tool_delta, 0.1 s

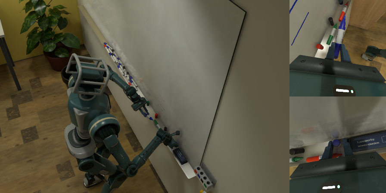R 254 1728 1208, 50 83 25, 44 0 -90, 31. L 49 1656 1415, 54 74 -39, -77 25 -59, 18. Base. Camera 2519, 2 72 69, 100 -2 0

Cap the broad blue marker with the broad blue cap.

R500501500500500500469 L500500500500500500482 B500500500
